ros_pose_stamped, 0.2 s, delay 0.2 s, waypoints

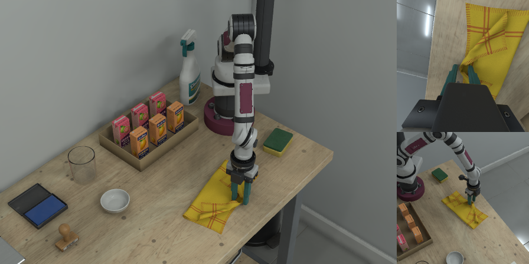R 379 -6 922, 0 0 -100, -54 -84 0, 25. Camera 1574 -197 2245, -75 4 -66, 6 100 0
pose: {position: {x: 0.3788, y: -0.0056, z: 0.9217}, orientation: {x: 0.960, y: -0.281, z: -0.001, w: 0.002}}
gripper: {position: 0.0254}

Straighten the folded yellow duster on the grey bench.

pose: {position: {x: 0.3725, y: -0.0081, z: 0.9497}, orientation: {x: 0.962, y: -0.274, z: 0.001, w: 0.000}}
gripper: {position: 0.0304}
